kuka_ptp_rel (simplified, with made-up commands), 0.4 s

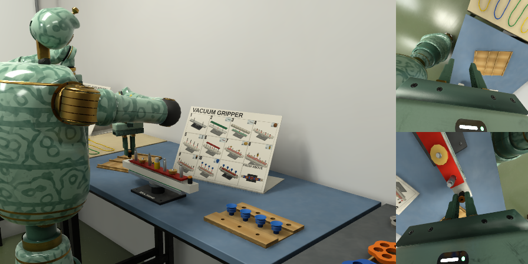R joints 85 2 -87 93 -140 114 -25, 389 66 124, 1 -1 -100, -98 19 -1, 15. L joints 151 86 -119 137 160 -132 22, 283 346 289, -1 -1 -100, 98 18 -1, 37. Torso joints 355. Base. Camera -465 -1358 586, 63 74 -23, 76 -65 -1

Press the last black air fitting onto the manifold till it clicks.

R: PTP_REL {A1 -2.22, A2 -0.28, A3 0.44, A4 -0.74, A5 -2.20, A6 0.02, A7 -0.68}
R: GRIP(0.0)
L: PTP_REL {A1 -0.16, A2 0.12, A3 -0.10, A4 0.01, A5 -0.30, A6 0.12, A7 -0.20}
SET_torso({t1 0.9})
